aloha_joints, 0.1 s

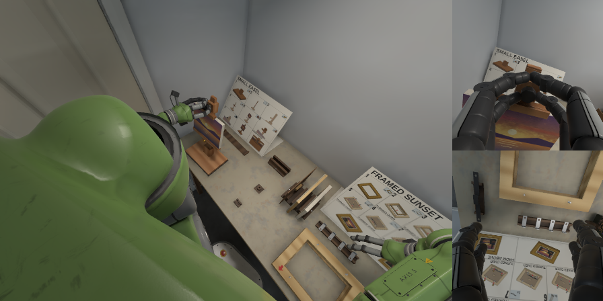R joints 17 -23 66 69 122 145 16, 436 -303 181, 0 0 -100, 0 100 0, 126, tips 18 -74 147, 18 74 147, -18 74 147, -18 -74 147. L joints 68 -24 59 75 103 -94 68, 461 504 364, 98 -10 -17, -5 -96 29, 0, tips 18 9 143, 18 -4 141, -18 -16 146, -18 19 146. Torso joints 843. Base. Head 42 55. Camera 85 48 859, 42 38 -82, 66 -75 0
[1.185, -0.417, 1.030, 1.306, 1.797, -1.639, 1.187, 0.00, 0.018, 0.009, 0.143, 0.018, -0.004, 0.141, -0.018, -0.016, 0.146, -0.018, 0.019, 0.146, 0.290, -0.409, 1.148, 1.204, 2.132, 2.533, 0.271, 1.00, 0.018, -0.074, 0.147, 0.018, 0.074, 0.147, -0.018, 0.074, 0.147, -0.018, -0.074, 0.147, 0.843, 0.000, 0.000, 0.000, 0.726, 0.965]

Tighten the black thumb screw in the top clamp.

[1.178, -0.402, 0.951, 1.398, 1.788, -1.639, 0.757, 0.00, 0.018, 0.008, 0.142, 0.018, -0.001, 0.140, -0.018, -0.001, 0.139, -0.018, 0.002, 0.140, 0.290, -0.408, 1.148, 1.203, 2.132, 2.533, 0.271, 1.00, 0.018, -0.074, 0.147, 0.018, 0.074, 0.147, -0.018, 0.074, 0.147, -0.018, -0.074, 0.147, 0.843, 0.000, 0.000, 0.000, 0.725, 0.965]
